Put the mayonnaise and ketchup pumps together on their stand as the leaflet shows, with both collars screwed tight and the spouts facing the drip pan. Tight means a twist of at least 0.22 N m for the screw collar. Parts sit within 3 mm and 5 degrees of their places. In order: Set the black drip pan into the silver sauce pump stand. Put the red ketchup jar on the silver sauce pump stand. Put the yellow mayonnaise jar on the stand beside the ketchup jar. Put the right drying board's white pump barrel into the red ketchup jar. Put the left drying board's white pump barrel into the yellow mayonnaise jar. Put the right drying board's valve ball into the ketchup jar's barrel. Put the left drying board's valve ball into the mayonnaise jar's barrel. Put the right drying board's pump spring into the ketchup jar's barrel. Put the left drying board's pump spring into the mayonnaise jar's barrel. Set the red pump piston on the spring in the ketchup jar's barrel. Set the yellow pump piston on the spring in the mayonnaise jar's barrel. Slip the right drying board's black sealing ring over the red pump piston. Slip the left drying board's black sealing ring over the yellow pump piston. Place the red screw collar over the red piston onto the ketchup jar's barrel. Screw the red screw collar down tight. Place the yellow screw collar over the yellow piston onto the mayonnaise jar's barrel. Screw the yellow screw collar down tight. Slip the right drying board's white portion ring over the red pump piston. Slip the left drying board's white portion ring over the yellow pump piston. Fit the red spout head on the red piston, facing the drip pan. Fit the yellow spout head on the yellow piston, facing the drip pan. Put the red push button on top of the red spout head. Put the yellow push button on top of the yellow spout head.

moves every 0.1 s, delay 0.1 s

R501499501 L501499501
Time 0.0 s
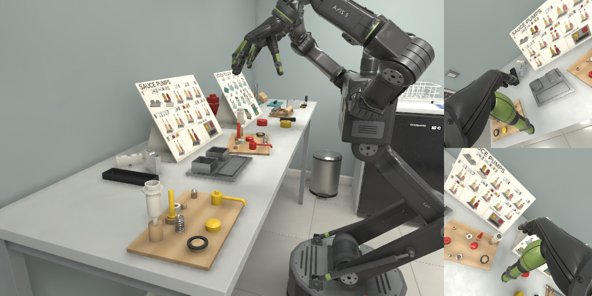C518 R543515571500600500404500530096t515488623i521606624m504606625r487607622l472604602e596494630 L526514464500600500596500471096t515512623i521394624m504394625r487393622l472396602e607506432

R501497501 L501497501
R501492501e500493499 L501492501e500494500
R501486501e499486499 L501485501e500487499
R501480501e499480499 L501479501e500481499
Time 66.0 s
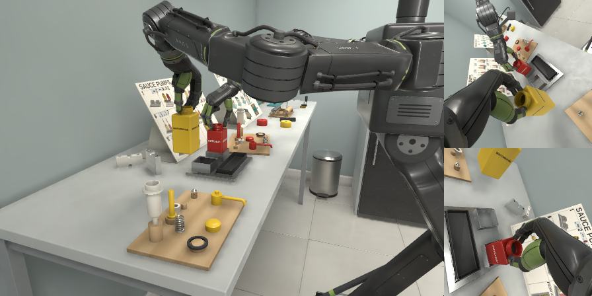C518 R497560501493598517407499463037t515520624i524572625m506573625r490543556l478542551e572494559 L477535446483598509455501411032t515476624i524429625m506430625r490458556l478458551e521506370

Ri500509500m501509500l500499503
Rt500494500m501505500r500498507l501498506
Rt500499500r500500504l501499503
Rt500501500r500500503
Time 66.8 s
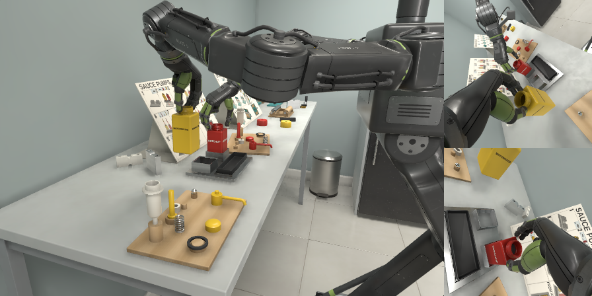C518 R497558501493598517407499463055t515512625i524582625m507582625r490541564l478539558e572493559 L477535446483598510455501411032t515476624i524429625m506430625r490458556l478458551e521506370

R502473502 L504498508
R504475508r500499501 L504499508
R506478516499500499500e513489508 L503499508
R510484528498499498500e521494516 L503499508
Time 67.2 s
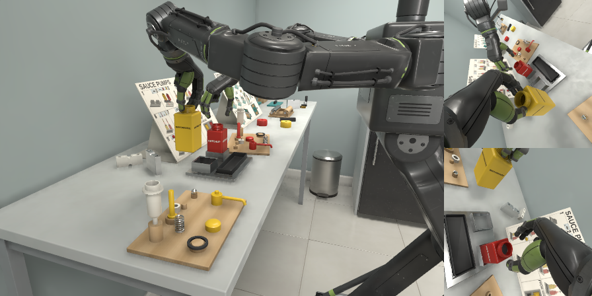C518 R498548503493598517407499463055t515512625i524582625m507582625r490540566l478539559e576487561 L478535449483598509455501411032t515476624i524429625m506430625r490458556l478458551e520506372

R513491538497498498500e528502522 L504499508
R514495546497498499500e533507525 L505499509
R515497548496498499500e534510523 L506500511
R516497549496498498500e534510521 L507502515
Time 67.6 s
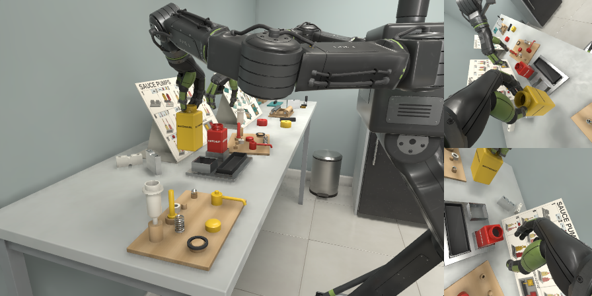C518 R503545520494599512408500460055t515512625i524582625m507582625r490540566l478539559e590489571 L479535453483598509455501411032t515476624i524429625m506430625r490458556l478458551e519506374

R516497548497498498500e532510517 L509504520
R516497548497498498500e530510514 L509505521
R517498546497497498500e528511512 L510506521
R517497546497497498500e524510509 L509505521
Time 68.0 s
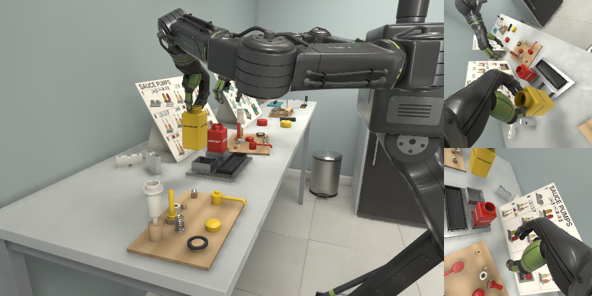C518 R509544540497600507410500457055t515512625i524582625m507582625r490540566l478539559e604494578 L482538462483598509455501411032t515476624i524429625m506430625r490458556l478458551e518507379

R516499546497498498500e521509507 L509506521
R516499545497498499500e518508505 L509508520
R514498541497498499500 L508507519
R512501533 L506510513
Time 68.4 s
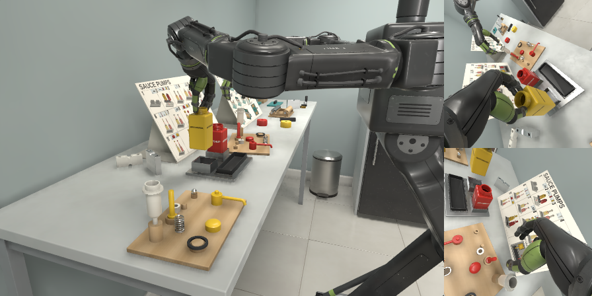C518 R515544558498600502411499455055t515512625i524582625m507582625r490540566l478539559e612497580 L485540470483598509454501411032t515476624i524429625m506430625r490458556l478458551e517508383

R509503525499499499500 L504510507e499503506
R507508519 L503513502e500504502
R505511516 L502513500
R505512512 L501512499
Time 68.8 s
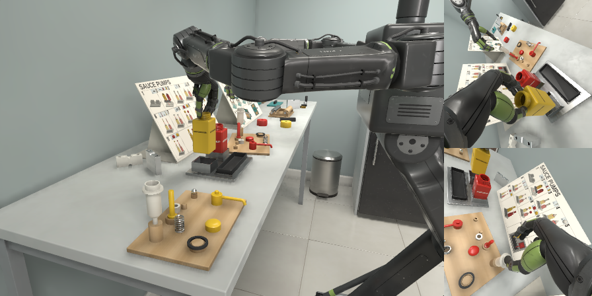C518 R519546570499600500412499453055t515512625i524582625m507582625r490540566l478539559e615499581 L487545475483598509455501411032t515476624i524429625m506430625r490458556l478458551e517510385

R504509509 L501510499
R503504505 L502505499
hold
L501499498
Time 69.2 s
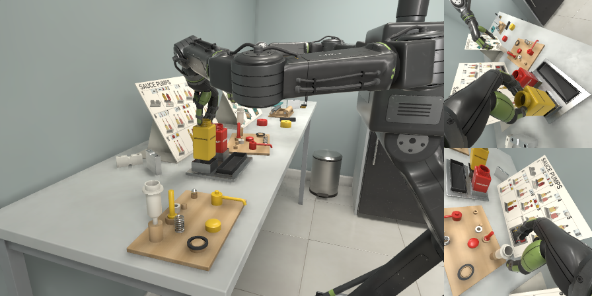C518 R521550575500600500412500453055t515512625i524582625m507582625r490540566l478539559e616500581 L487550475483598509455501411032t515476624i524429625m506430625r490458556l478458551e517512385

L500498498500500499500
hold
hold
hold
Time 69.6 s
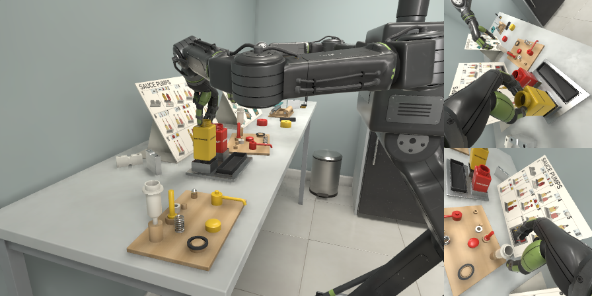C518 R521550575500600500412500453055t515512625i524582625m507582625r490540566l478539559e616500581 L487550475484598509455501411032t515476624i524429625m506430625r490458556l478458551e517512385

hold
R500498497 L501499498
R500497497 L501499497
hold
R501498498
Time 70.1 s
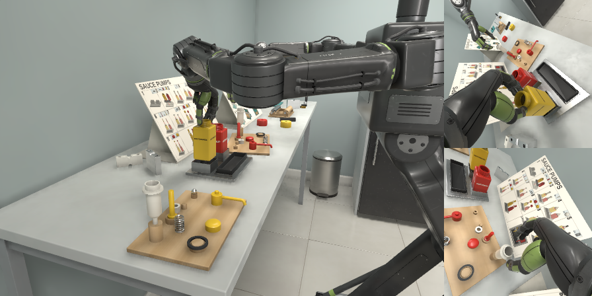C518 R521550574500600500412500453055t515512625i524582625m507582625r490540566l478539559e616500581 L487550474484598509455501411032t515476624i524429625m506430625r490458556l478458551e517512385

hold
hold
R501504499 L500501500
R501509499m500501500 L500504500
R501512499 L500507500
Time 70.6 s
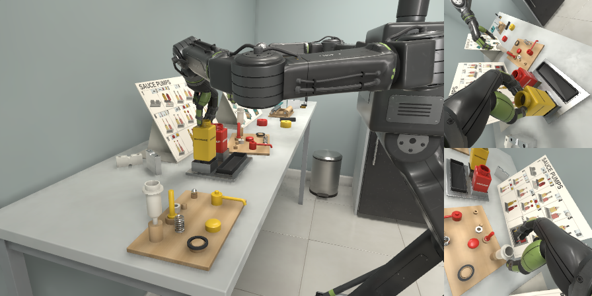C518 R521552574500600500412500453055t515512625i524582625m507582625r490540566l478539559e616501581 L487551475484598509455501411032t515476624i524429625m506430625r490458556l478458551e517513385

R501513500 L500510500
R501512499 L501511499
R501511499 L501511498
R501509498 L501509498
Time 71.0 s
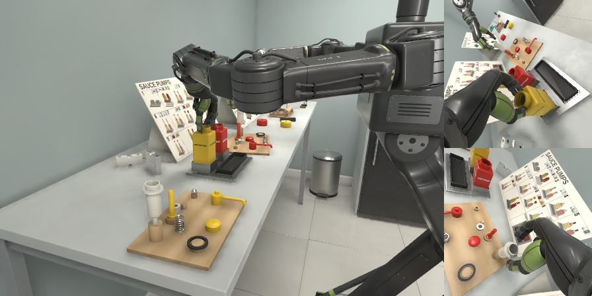C518 R521558575500600500412500453055t515512625i524582625m507583625r490540566l478539559e616503581 L487556475484598509455501411032t515476624i524429625m506430625r490458556l478458551e517515386

R501508498 L501508498
R501508498 L501506499
R501507499 L501505499
L501502499
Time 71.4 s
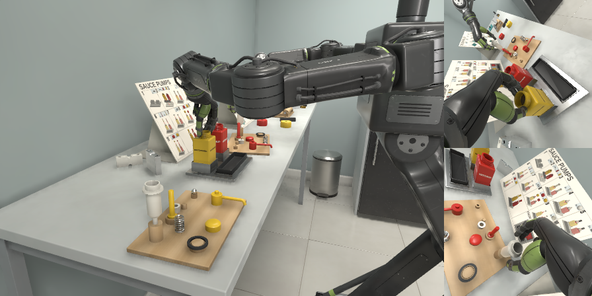C518 R521562575500600500412500453055t515512625i524582625m507583625r490540566l478539559e615504581 L487560475484598509455501411032t515476624i524429625m506430625r490458556l478458551e518517386

hold
hold
Rt500503500i500499500m500499500 Lt503476493i499513497m499512496r500499500
R500498498t501508499i500496500m500496499r500500498l501500499 Lt502483496i500509498m500509497
Rt500505500i500495500m500495500r500500501l501500500 Lt501494499i500503499m500503499r499500500
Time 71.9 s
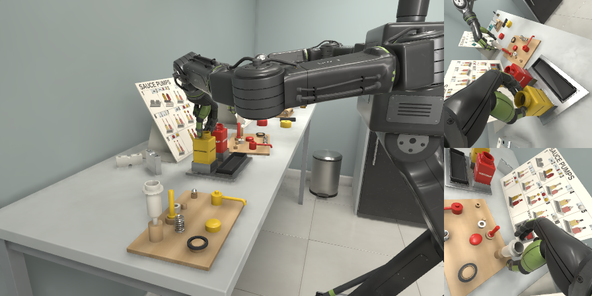C518 R521562574500600500412500453051t515515624i524581625m507581625r490540566l478539559e615504581 L487560475484598509455501411032t515476624i524429625m505430625r490457556l478458551e518517385

Rt500504500i500495500m500495500r500500501 Lt500501500i499499500m501499500r500501500
R501498499t500503500i500495500m500496500r500500501 Lt500503500i499497500m500497500
Rt500503500i500495500m500495500 Lt500505500i499495500m500495500
Rt500504500i500495500m500495500 Lt500511500i500489500m500489500r500501504l500502504
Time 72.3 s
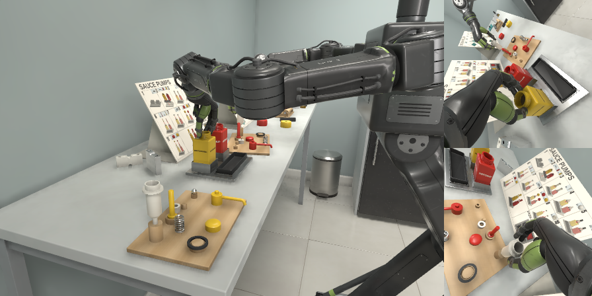C518 R521562574500600500412500453041t515519624i524575625m507576625r490540566l479539559e615504581 L487560475484598509455501411037t515479624i523426625m506427625r490458556l478458551e518517385

Rt500503500i500495500m500495500 Lt500509500i500492500m500491500l500501503
Rt500504500i500495500m500495500 L501499499t500506500i500496500m500495500r500501507l501502506
Rt500499500i500498500m500495500 Lr500501505l501501503
Rt500505499m500499499 Lr500501504l500500502
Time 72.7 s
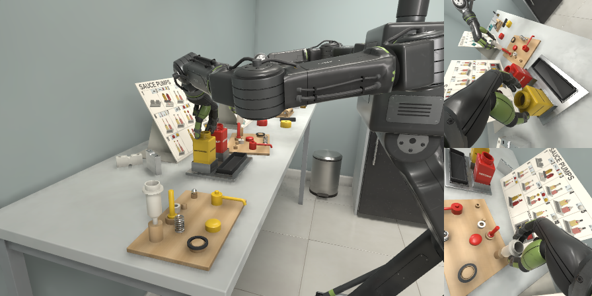C518 R521562574500600500412500453035t515520625i524570626m507571625r490540566l479539559e615504581 L487560475484598509455501411055t515488624i523418625m506418625r490460563l479461556e518517385

Rt501512498i499496499m500497499r500500497l500500498 Lr500500502l500500502
Rt501519496i499493498m499495498 Lr500500502
Ri499492498m499493498r500500497l500500497 Lt500499500l501501503
Rt501517496i499490498m500491497r500500497 Ll500500502
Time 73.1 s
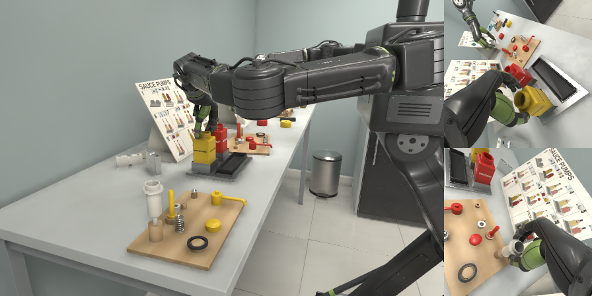C518 R521562575500600500412500453032t515523624i524570625m506571625r490540563l479540557e615504581 L487560475484598509455501411055t515488624i523418625m506418625r490460565l479461558e518517385

Rr500500497l501500498
Rr500500497l501501498
Ri499491498r500500497l500501498
R501497498
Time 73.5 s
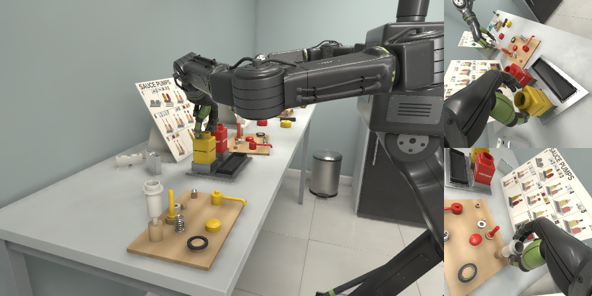C518 R521562574500600500412500453032t515523624i524569625m507571625r490540560l479540555e615504581 L487560475484598509455501411054t515488624i523418625m506418625r490460566l478461560e518517385

R501493499t502517496r500501497l500500498 L501495499
R501487499 L501490499
R500483499l500501498 L501483499e498490502
R500482499 L501479498e498487501
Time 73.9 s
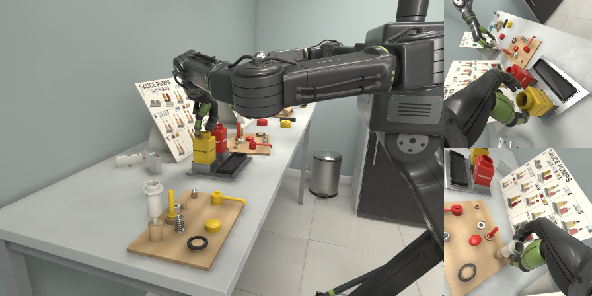C518 R521558575500600500412499453032t515523624i524569625m507571625r490541557l479541552e616503581 L487556475484598509455501411054t515488624i523418625m506418625r490460566l478461560e517515386

R501482499r500501499l500501499 L500477497
R501481498e498491499 L500478495
R500481497 L499480491500498500500
R500480496r499501499l500500499 L498483484500496499500
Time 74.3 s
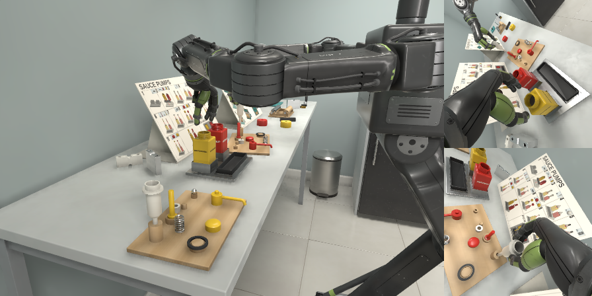C518 R520551574499600500412499453032t515523624i524569625m507571625r490542557l478542552e616500581 L487548473484598509455501410054t515488624i523418625m506418625r490460566l478461560e517511384

R500474494 L496488475500493498500
R499468492 L494494467500490498500
R498463491 L493497462500488498500e508497470
R497463490 L493498460500488497500e510497470
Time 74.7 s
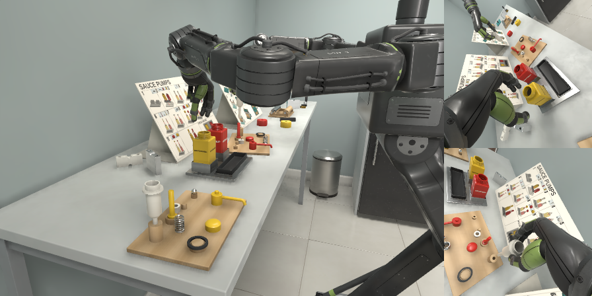C518 R520538572500600500412500453032t515523624i524569625m507571625r490542556l478542551e615497580 L484545461486599507468502405054t515488624i523418625m506418625r490460566l478461560e520510373

R495465483 L493497460500489497500e511497471
R493470475500501500500 L493498460500489497500
R491482466 L493499459499488497500
R488487458500501500500 L492496459500488498500
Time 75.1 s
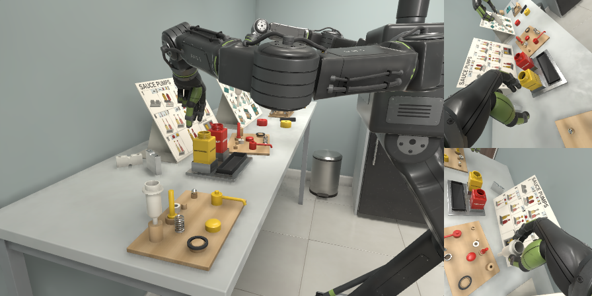C518 R517527564500600500411500454032t515523624i524569625m507571625r490542556l478542551e612493579 L481544446489599505483503402054t515488624i523418625m506418625r490460566l478461560e524509363

R488494456500502500500 L493499458500489498500
R488497456500502501500 L494499459500489497500
R488499457e481491493 L494498460499488497500
R488500457500501501500e479489491 L494497460499488497500
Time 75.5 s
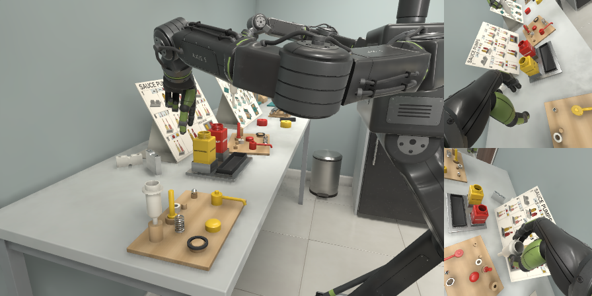C518 R511525546499600500410499456032t515523624i524569625m507571625r490542556l478542551e606490577 L478544428492600503500503400054t515488624i523418625m506418625r490460566l478461560e530509352

R488499457500502501500 L493497461500488498500
R489499457500502500500 L493498461500489498500
R488497458t503517496m499491498r500501500 L493497461499489498500
R488498458500501501500e475488484 L494498461499488497500
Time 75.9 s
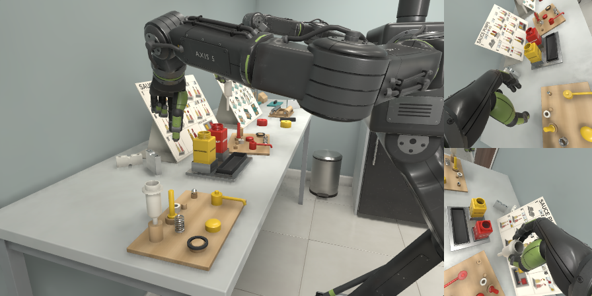C518 R506525527499600500409499458032t515523624i524569625m507571625r490542556l478542551e597486573 L475543411495600501518502402054t515488624i523418625m506418625r490460566l478461560e537508344

R488498458500502501500 L494498462500489497500
R488498458 L494498463500490498500
R489501461500501500500 L495500469499491498500
R491504467500502501500 L497503475499492498500
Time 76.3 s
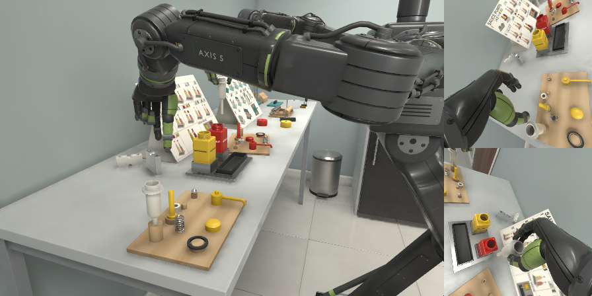C518 R499525507499600501408499460031t516523624i524569625m506570625r490543556l478542551e583480563 L471543393499600500535501406054t515488624i523418625m506418625r490460566l478461560e543508337

R494510478 L497505481
R497516488e490502493 L498507486t500501500e503498498
R500520496499500500500e495505497 L498509489
R502520500e497507500 L498510489m500499500
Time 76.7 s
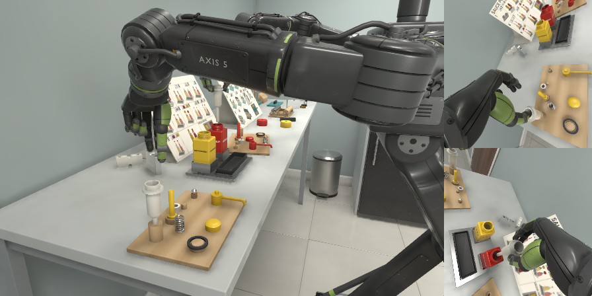C518 R497531500498600501408498461031t516523624i524569625m506570625r490543556l478542551e578480560 L469546386500600500538500408055t515488624i523418625m506418625r490460566l478461560e545508336

R503521502 L498512489
R503520501 L497510489
R502519501t500517496m500492497 L497509491
R502513501 L498505494
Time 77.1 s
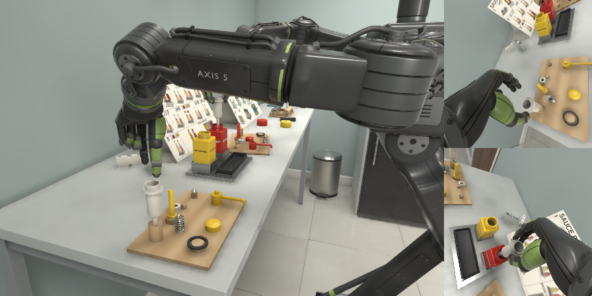C518 R497541500498600500408499461031t516523624i524569625m506570625r490543556l478542551e577484561 L468552381500600500538500408055t515488624i523418625m506418625r490460566l478461560e545509336

R502507501 L500501497
hold
hold
hold
R501499501
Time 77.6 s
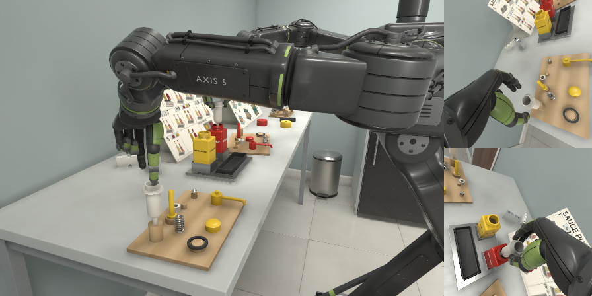C518 R497543500498600500408498461031t515523624i524569625m506570625r490543556l478542551e577485561 L467552380500600500538500408055t515488624i523418625m506417625r490460566l478461560e545509336

hold
R501499502
R501499503 L502499503
hold
hold
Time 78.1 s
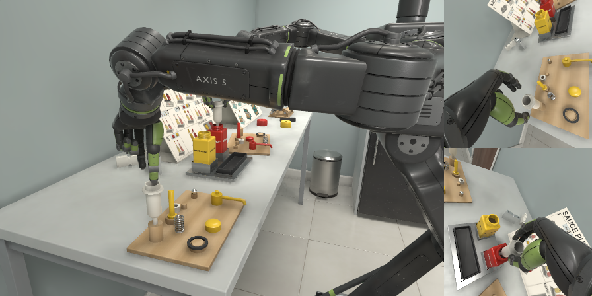C518 R497543501498600500408498461031t515523624i524569625m506570625r490543556l478542551e577486561 L468552381500600500538500408055t515488624i523418625m506417625r490460566l478461560e545509336

R502499501 L501498501
hold
R501500501 L501499500
R500504500 L501501500
R500509500 L502504501
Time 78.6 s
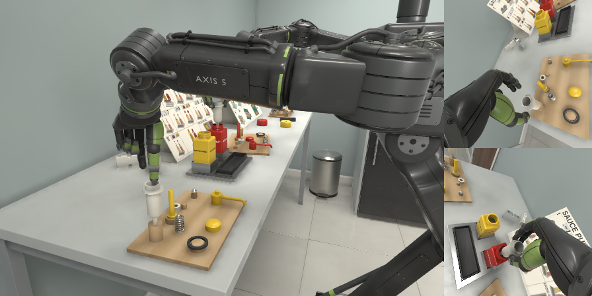C518 R497544501498600500408498461031t515523624i524569625m506570625r490543556l478542551e577486561 L467553381500600500538500408055t515488624i523418625m506417625r490460566l478461560e545509336

R500513500 L502506501
R501515501 L502506501
R502516501 L502506501
R502517501e497505499 L502506501
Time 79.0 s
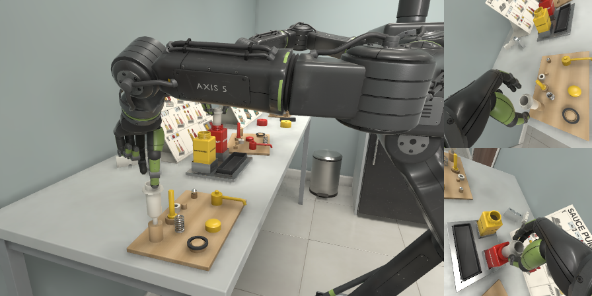C518 R497550501498600500408499461031t515523624i524569625m506570625r490543556l478542551e576489561 L468556381500600500538500408055t515488624i523418625m506417625r490460566l478461560e545510336

R501516501 L502506500
R501514501 L501506500
R501510500 L501507501
R501506500 L502506502
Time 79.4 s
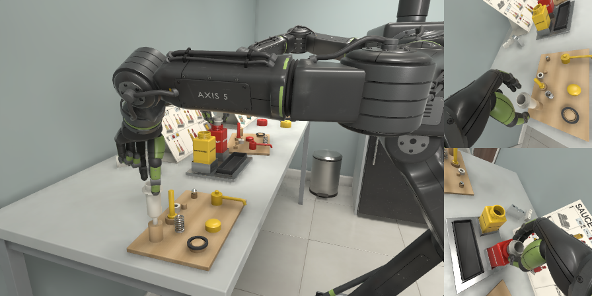C518 R497557501498600500408498461031t515523624i524569625m506570625r490543556l478542551e575492561 L468559381500600500538500408055t515488624i523418625m506417625r490460566l478461560e545511336

R501505500 L502506501
R502504500 L502504500
L501502500
hold
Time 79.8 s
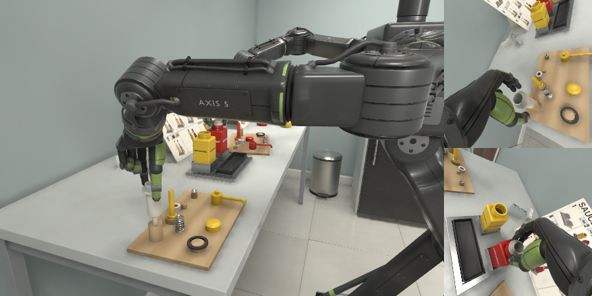C518 R497558501498600500408498461031t515523624i524568625m506570625r490543556l478542551e575493561 L468562381500600500538500408055t515488624i523418625m506417625r490460566l478461560e546512336

hold
Lt500498500i500501500m500501500
R501500501 Lt500496500
R501501501t501513497i499494498m500494498 Lt501491500i500504500m500504500r500500498l501500498
Rt500504499i500498499m500498499 Lt500495500i500505500m500505500r500500501l501500500
Rt500499500i500501500m500501500 Lt500496500i500505500m500505500r500500501
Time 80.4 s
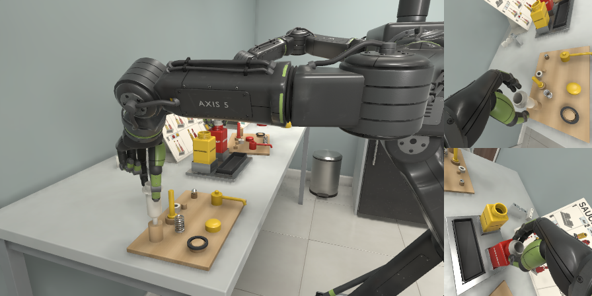C518 R497559501498600500408498461031t515523624i524568625m506570625r490543556l478542551e575493561 L468562381500600500538500408048t515483624i523421625m506420625r490460565l479461559e546512336

Rt500497500i500504500m500503500 Lt500497500i500505500m500505500l500500501
Rt500495500i500506500m500505500 Li500505500m500505500
Rt500489500i500513500m500512500r500498504l500499504 Lt500497500i500505500m500505500
Rt500491500i500510500m500509500r500499504l500499503 L502498501t500497500i500505500m500505500
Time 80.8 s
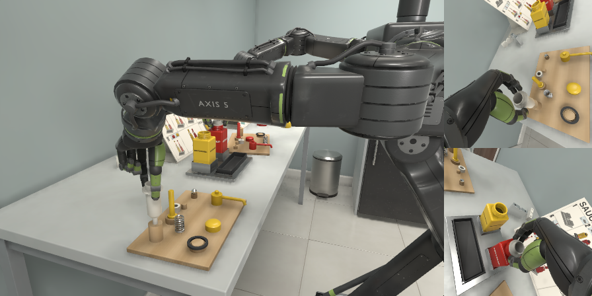C518 R497559501498600500408498461040t515519624i524573625m506574625r490543556l478542551e575493561 L468562381500600500538500408038t515480624i523427625m506426625r490460566l479461560e545512336

Rt500495500r500498507l501498506 Lt500496500i500505500m500505500
Rl501500503 Lt500501500i500499500m500505500
Rr500500504l500500503 Lt500499500i500501500m500501500
Rr500500502l500500502 Lt500492499i500504499m500502499r500500499l500500499
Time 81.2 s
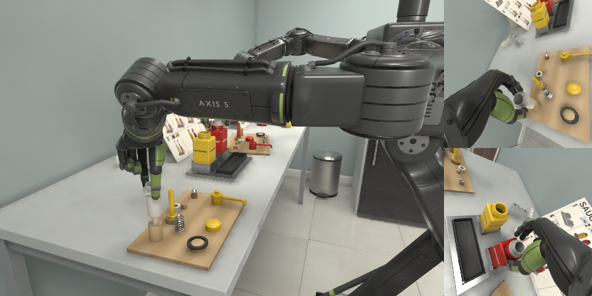C518 R497559501498600500408498461055t515512624i524581625m506582625r490541562l478540556e575493561 L468562381500600500538500408034t515479625i523429626m506430625r490460566l479461560e546512336

Rr500500502 Lt501484497i500507498m500504498r500500497l500500497
Lt501486497
Rr500500502l501500501 Li499507498m500506498r500500497
Li499508499r500500497l501499498
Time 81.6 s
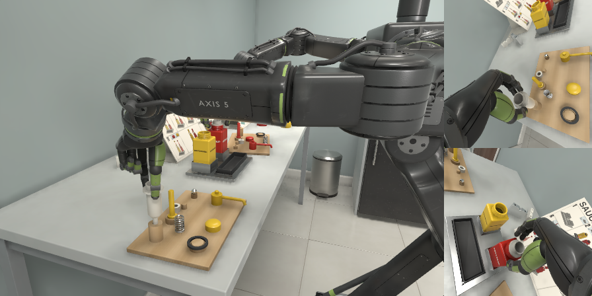C518 R497559501498600500408498461055t515512624i524581625m506582625r490541565l478540558e575493561 L468562381500600500538500408032t515477624i524430625m506430625r490460563l479461557e546512336

Lt501487498r500500497l501499498
Rl500499501 Lr500500497l501499498
Lt502486497m500506498r500500497l500500498
Ll500500498
Li499508498r500499497l500500498
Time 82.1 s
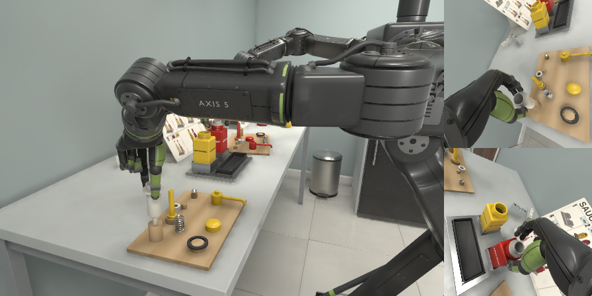C518 R497559501498600500408498461055t515512624i524581625m506582625r490541566l479539560e575493561 L468562381500600500538500408032t515477624i524430626m506431625r490460559l479460554e546512336

R502499500 Lt502485497i499509498m500507498l500500498
Ll500499498
Lr499499499
Lt501484496i498509498l500499499
hold
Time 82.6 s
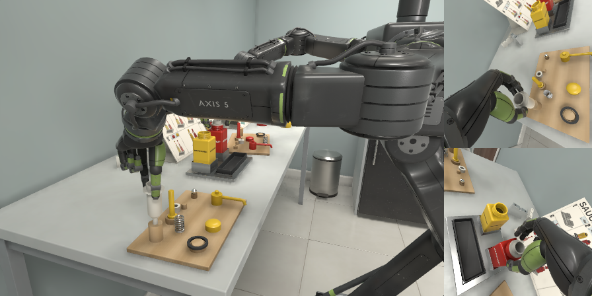C518 R497559501498600500408498461055t515512624i524581625m506582625r490541566l479539560e575493561 L468562381500600500538500408032t515477624i524430626m506431625r490459557l478459551e546512336

R502497501 L502495501t502483496i498510498r500498499
R502495501 L502490501
R502493501 L502485500m500508498
R502490501 L501482500
R502486501 L501481500
